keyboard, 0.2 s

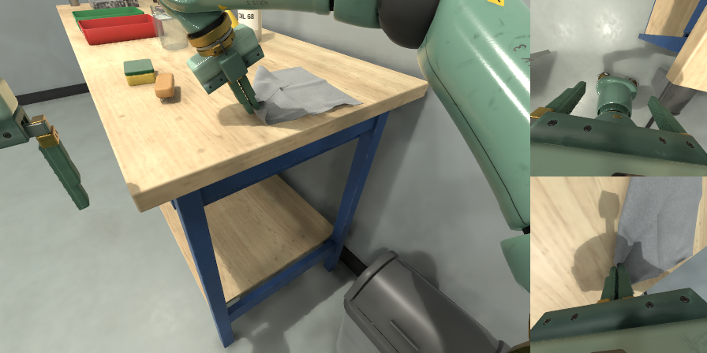R -27 214 454, 38 91 18, 82 -42 38, 3. L -245 191 156, 7 99 -10, 83 0 56, 110. Camera 1135, 0 65 76, 100 0 0

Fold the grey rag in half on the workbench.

R> a4 s2 z15
